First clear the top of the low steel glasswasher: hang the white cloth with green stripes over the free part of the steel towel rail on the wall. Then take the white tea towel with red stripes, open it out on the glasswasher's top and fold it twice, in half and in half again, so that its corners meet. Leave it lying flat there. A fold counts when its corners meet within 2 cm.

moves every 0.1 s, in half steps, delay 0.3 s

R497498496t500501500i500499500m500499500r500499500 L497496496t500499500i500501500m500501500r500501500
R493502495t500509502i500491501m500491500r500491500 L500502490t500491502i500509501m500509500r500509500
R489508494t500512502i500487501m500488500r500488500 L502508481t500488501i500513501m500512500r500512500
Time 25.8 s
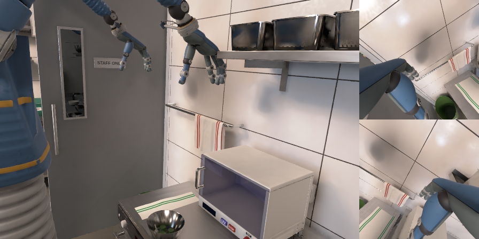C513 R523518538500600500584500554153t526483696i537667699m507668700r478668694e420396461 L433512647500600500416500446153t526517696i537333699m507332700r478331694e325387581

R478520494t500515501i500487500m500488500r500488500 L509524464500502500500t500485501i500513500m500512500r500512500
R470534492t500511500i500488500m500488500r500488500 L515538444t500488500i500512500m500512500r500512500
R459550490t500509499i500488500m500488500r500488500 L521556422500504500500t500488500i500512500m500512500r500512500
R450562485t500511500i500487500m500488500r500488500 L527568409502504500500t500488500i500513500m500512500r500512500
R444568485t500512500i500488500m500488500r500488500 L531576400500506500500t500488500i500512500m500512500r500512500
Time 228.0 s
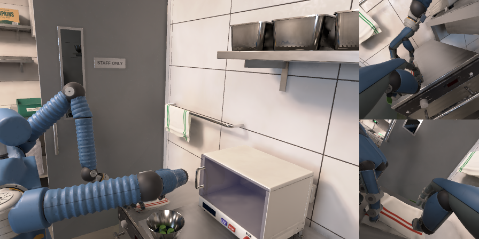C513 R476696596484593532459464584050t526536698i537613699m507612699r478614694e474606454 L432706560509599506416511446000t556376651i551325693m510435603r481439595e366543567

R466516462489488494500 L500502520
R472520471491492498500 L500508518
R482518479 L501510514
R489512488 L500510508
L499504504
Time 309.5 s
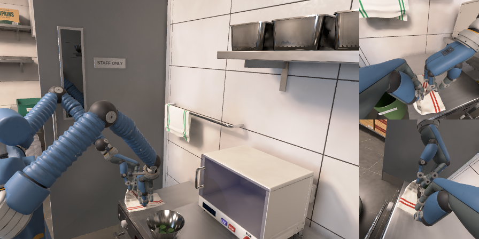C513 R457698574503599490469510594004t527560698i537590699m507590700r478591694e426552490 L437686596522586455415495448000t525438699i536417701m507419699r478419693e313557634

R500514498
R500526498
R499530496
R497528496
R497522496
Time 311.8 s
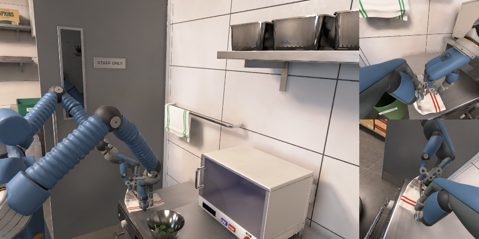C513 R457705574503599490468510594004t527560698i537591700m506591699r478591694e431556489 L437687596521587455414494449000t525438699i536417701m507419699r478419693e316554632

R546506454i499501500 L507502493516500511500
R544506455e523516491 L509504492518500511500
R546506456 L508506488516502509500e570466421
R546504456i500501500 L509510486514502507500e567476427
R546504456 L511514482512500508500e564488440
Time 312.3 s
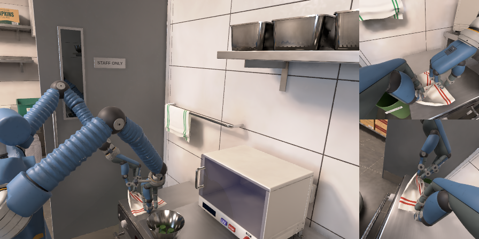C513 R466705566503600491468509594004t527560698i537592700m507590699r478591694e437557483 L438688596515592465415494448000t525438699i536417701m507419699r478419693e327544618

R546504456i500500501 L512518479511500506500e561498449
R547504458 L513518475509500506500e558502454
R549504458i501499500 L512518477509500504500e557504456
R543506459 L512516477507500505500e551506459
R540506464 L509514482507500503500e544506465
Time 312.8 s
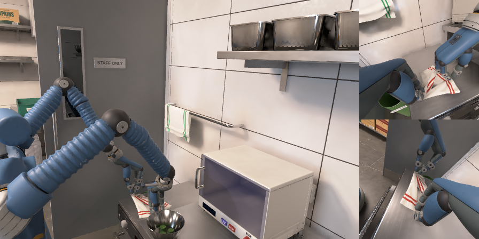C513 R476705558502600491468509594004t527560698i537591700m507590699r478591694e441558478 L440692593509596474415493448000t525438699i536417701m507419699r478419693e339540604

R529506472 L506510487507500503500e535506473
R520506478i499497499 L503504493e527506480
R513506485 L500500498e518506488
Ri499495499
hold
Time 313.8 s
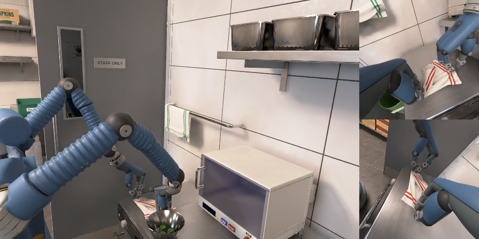C513 R485705551502600491468509594004t527560698i537591700m507590699r478591694e445559475 L443696588506598479415494447000t525437699i536417701m507419699r478419693e347540597

L500514498509500506500
R501502494i500498499 L502520498512500508500m500506496
Ri500499499 L501524496512502510500t504476491i500509496m500500498r500495501
Ri500499500 L501522496512502508500t502497497i501496498m500489500r500489500
Ri500499500 L500514498509500504500t501512499i500485499m500485500r500481501
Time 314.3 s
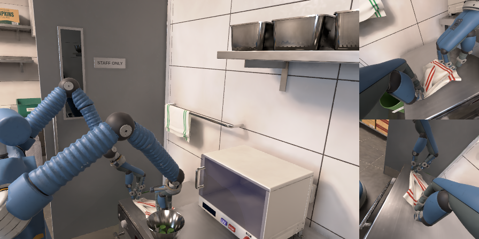C513 R486705550502600491469510594003t527560698i537588699m507590699r478591694e445559475 L443698588504598482416494447000t525437699i536417701m507419699r478419693e352540591

Ri500500501 L498506500507500503500t501517500i500483500m500483501r500485500
Ri500502501 L498500500t500517501i500486500m500490501r500491500
Ri500503501 Lt500506501i500495500
Ri500504501 Li500500499
Ri500504501 Lt500498500
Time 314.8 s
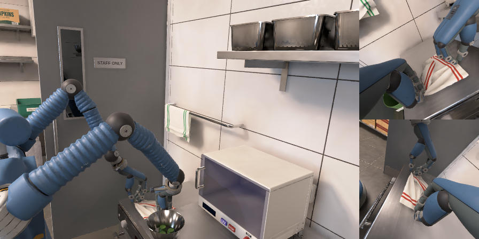C513 R486705550503600490469510594002t527560698i537586699m507590699r478591694e445559475 L443703588499599489416493447022t526449698i537400700m507401699r478400694e358541581

Ri500505501 L496496501i500501500
Ri500505501 L496494503
Ri500505501 L497488505502500500500
Ri500505502 L497480507504500501500
Ri500505502 L496468509507500503500
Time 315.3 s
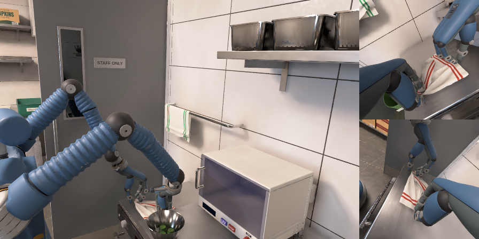C513 R486705550503599490469510594003t527560698i537588699m507590699r478591694e445559475 L443702588499599489415493447026t526451698i537399700m507399699r478399694e358540581

Ri501506502 L496458511507502505500t500496500i500504500m500504500r500505500
L498454513507506507500t500493500i500507500m500506500
L503458514509512506500t501493498i500504499m500502499r500505500
Ri500505502 L509468513507522505500t500498500i500503500m500502500r500504500
L515478511505530503500t500498500i500504500m500504500r500505500
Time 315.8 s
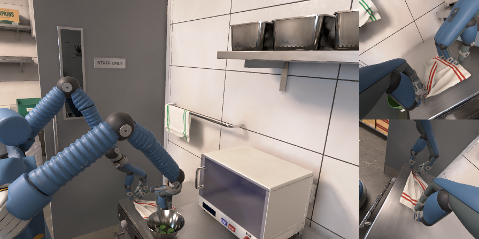C513 R486705550503599490469510594003t527560698i537589699m507590699r478591694e445559475 L443696591497600493415493448019t526448698i537403700m507403699r478403694e357535569

L521486512502538502500t500500501i500503501m500504501
Ri500505501 L525492511500542502500t500497500i500504500m500504500
L526494509500542500500t500495499i500504499m500501500
L526494509500542500500t501483495i500510496m500505498
L526492507500542498500t500499500i500502500m500501500
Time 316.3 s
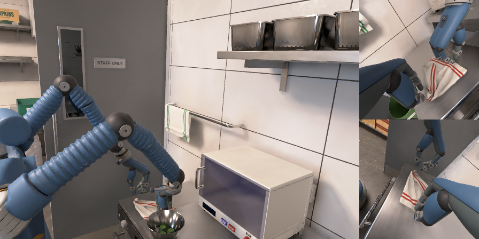C513 R486705550503599490469510594003t527560698i537589700m507590699r478591694e445559475 L446691594492600498405492470010t527444698i537408700m507408700r478408694e355535571

Ri500506502 L526492507498542498500t501495498i500503499m500502499
L526492507498542498500t499506502i500496501m500499501
Ri501506502 L524492509498542498500i500496501m500499501
L524492507500538498500e511540555
L520494506500532498500t500502501e513536544
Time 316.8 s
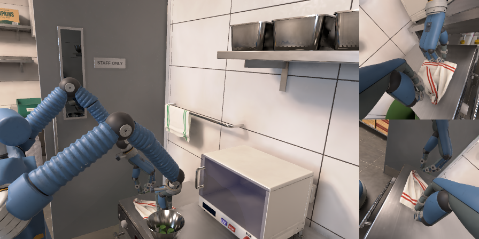C513 R486705550503599490469510594004t527560698i537590700m507590699r478591694e445559475 L453691596490600501401490504000t527436696i537413698m507410699r478409694e354540586

L515494503498524498500e514532532
L509494502498516498500e511526524
L504496501500508498500e509520516
Ri500505502
hold
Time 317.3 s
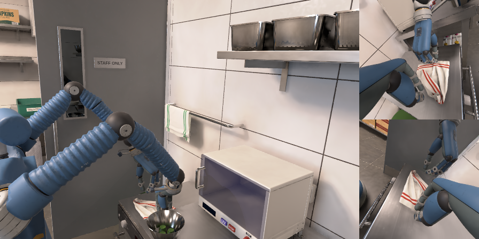C513 R486705550503599490469510594004t527560698i537590700m507590699r478591694e445559475 L457690598491600503405490529006t526441698i537409700m507409700r478409694e355546595

hold
L507498495499494494500
Ri500504501 L515500491496488491500
L526506487495478485500
L534508485494472479500
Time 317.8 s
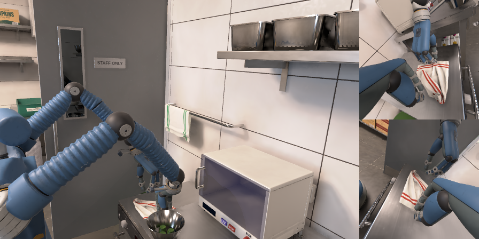C513 R486705550503600490469510594004t527560698i537590700m507590699r478591694e445559475 L458690597492600503405492529006t526441698i537409700m507409700r478409694e355546596

L539510480493468475500
L541510480493468475500
L541510480493468475500
L541510480493468475500
L538512478493468475500
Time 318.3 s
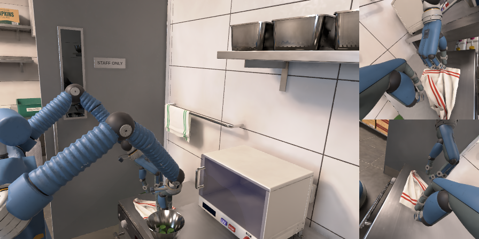C513 R486705550503600490469510594004t527560698i537590700m507590699r478591694e445559475 L467692594507600499401507508006t526441698i537409700m507409700r478409694e352551606

Ri500504501 L540512478493468473500
L542512477493468473500e517604566
L541512480493470473500
L535510481494474479500
L526506485495482483500
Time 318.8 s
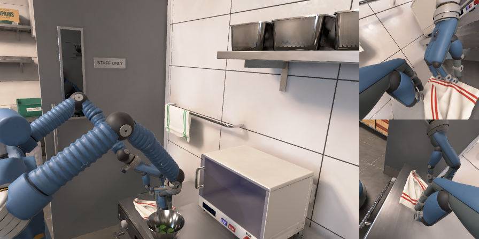C513 R486705550503600490469510594004t527560698i537590700m507590699r478591694e445559475 L477695589526596499405526482006t526441698i537409700m507409700r478409694e353567620

L516502489496490491500
hold
hold
hold
hold
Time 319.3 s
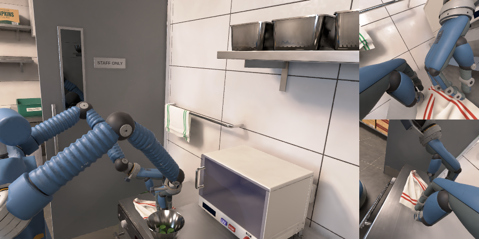C513 R486705550503599490469510594004t527560698i537590700m507590699r478591694e445559475 L484696586537593500412535467006t526441698i537409700m507409700r478409694e357578624

hold
hold
L498498500
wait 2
Ri501504501 L498500498
L498508498
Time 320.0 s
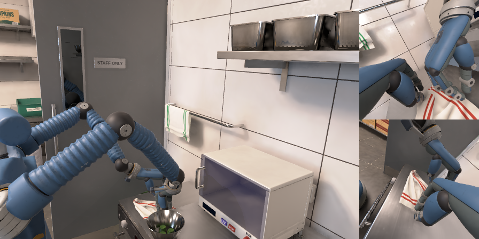C513 R486705550503599490469510594004t527560698i537590700m507590699r478591694e445559475 L484697587537593500412535468006t526441698i537409700m507409700r478409694e357578624

L498518498
L498528500
Ri500504501 L498530500500500498500
L498528500
L498518500
L498508500
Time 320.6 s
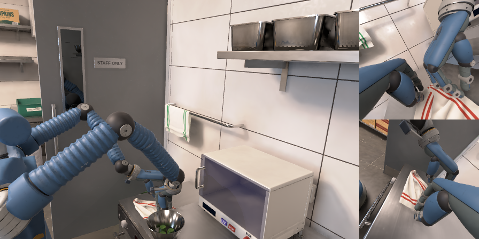C513 R486705550503599490469510594004t527560698i537590700m507590699r478591694e445559475 L484701587537593500412535468006t526441698i537409700m507409700r478409694e358582625

L498504498
L498502498
Ri500503501 Lt500502501
Lt500503501
hold
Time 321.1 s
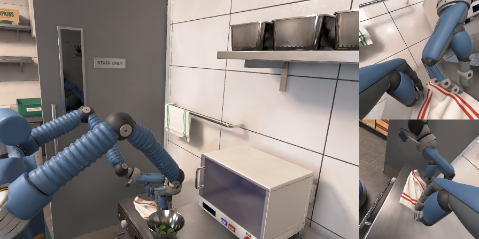C513 R486705550503599490469510594004t527560698i537590699m507590699r478591694e445559475 L484704587538593500412536468004t527439697i537409700m507409700r478409694e359584625

Lt500504501
hold
Lt499504501
L498502500t499504501
L497500507t499505501
Ri500502502 L497500517
L497502525
L498502531500500502500
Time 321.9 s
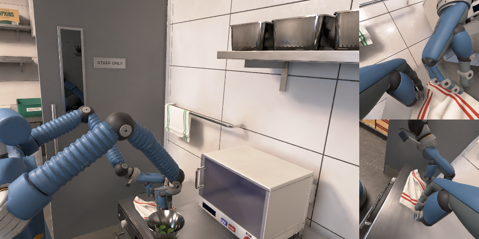C513 R486705550503599490469510594004t527560698i537590699m507590699r478591694e445559475 L484704587538593500412536468005t527440698i537409700m507409700r478409694e358584626

L496502533
L497500535503498504500
Ri500504500 L497500535505494503500t497504501
L497500535507492507500
L496500531510490508500
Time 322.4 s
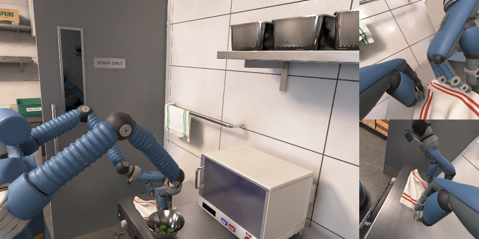C513 R486705550503600490469510594003t527560698i537589700m507590699r478591694e445559475 L483704594537593500412535468006t528441698i537409700m507409700r478409694e356583627

L494500532510488510500t496503500
L494500530510488510500t496502500
L496500531510488510500
L497500525508492509500t497502500
L497498515507494505500
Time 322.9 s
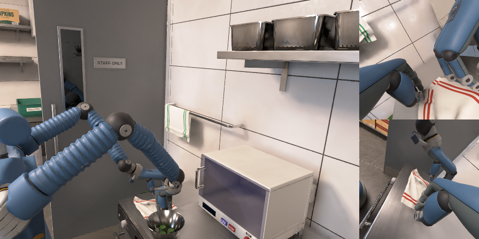C513 R486705550503600490469510594004t527560698i537590700m507590699r478591694e445559475 L483703601531595507413531463007t527442698i537409700m507409700r478409694e359577622

L495498507t498501500
Ri501502501
L498498500
Lt500500501
Ri500502501
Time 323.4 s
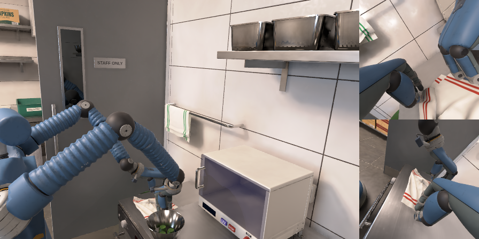C513 R486705550503600490469510594004t527560698i537590700m507590699r478591694e445559475 L482704605527596512413529460008t524443698i537409700m507409700r478409694e361574617

L498498502t501499500
R500502492 L495500507
R504502489 L495500515500500500500t502499500
R507502482 L493500524
R509502482 L491500528
R508502480 L490500531
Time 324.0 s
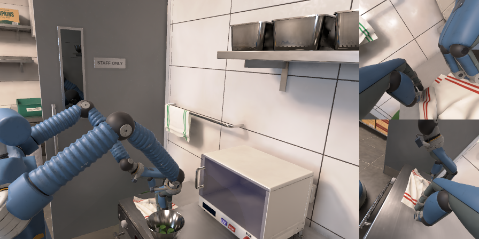C513 R486705550503600490469510594004t527560698i537590700m507590699r478591694e445559474 L482704606527596513413529460006t525441698i537409700m507409700r478409694e361574618

R508500480i500501500 L490500531t500502500
R508502480 L488500533t499503500
R509500482 L490500531
R505500485 L491500524t499504501
R504500489 L494500513
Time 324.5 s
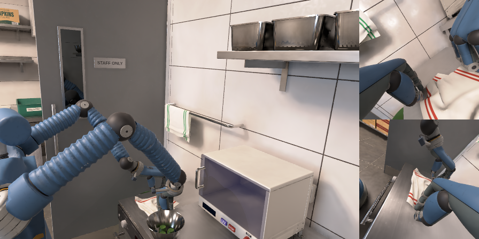C513 R488705546503600490469510594004t527560698i537591700m507590699r478591694e446558472 L480704613526596512413529460004t527439698i537409700m507409700r478409694e357574621

Ri499500500 L495500507
Lt498504501
Ri500499500
Lt497504501
hold
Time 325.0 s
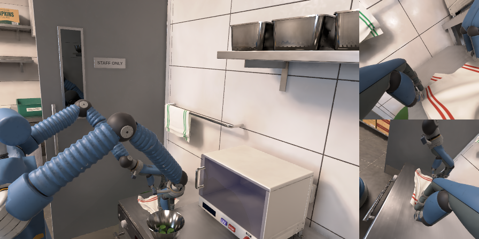C513 R490705544503600490469510594004t527560698i537591700m507590699r478591694e447558471 L479704617527596512413529460005t528440698i537409700m507409700r478409694e355574623

R498494498i500499500
R497490496
R500480498
R501466506502500500500
R506458521504504499500
R510456539508508500500
R514466562511514502500
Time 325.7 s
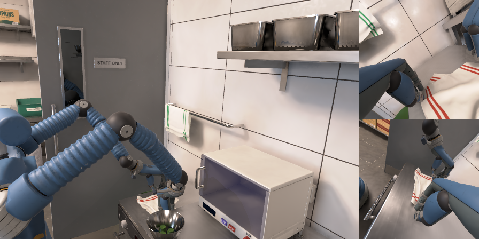C513 R490703544503599490469510594004t527560698i537590700m507590699r478591694e446557470 L479704617526596512413529460005t526441698i537409700m507409700r478409694e355574623

R521476584517518503500
R526484599519522502500e521544524 Lt499504501
R529490602521524502500e523550524
R527488607523526502500e525552522
R527490607524526499500e528554517
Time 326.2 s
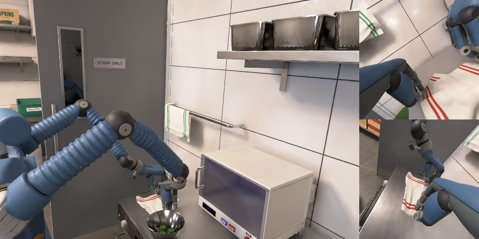C513 R493696557501600498477502597003t527560698i537590700m507590699r478591694e447559472 L479704617527596512413529460006t526441698i537409700m507409700r478409694e355574623

R525492607524526499500e529556515
R524496601524526499500e531560512
R521504594524526499500e534564507
R518510588524526497500e539568500 Lt500504501
R513516577522524496500
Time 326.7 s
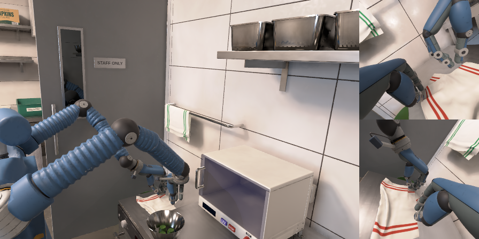C513 R500694583500599513497487599003t527560698i537590700m507590699r478591694e450568477 L479704617526596512413529460006t526441698i537409700m507409700r478409694e355574623

R509518566517524495500
R505518548515520495500
R502512532512514498500
R503506516510508498500
R501500506
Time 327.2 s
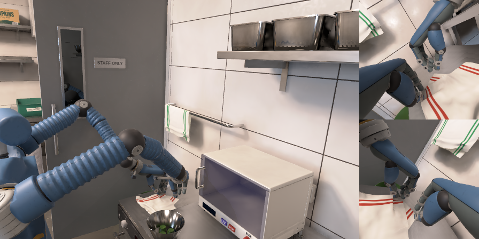C513 R504698602505597525515475595003t527560698i537590700m507590699r478591694e456579476 L479704617527596512413529460006t526441698i537409700m507409700r478409694e355574623

hold
hold
hold
hold
hold
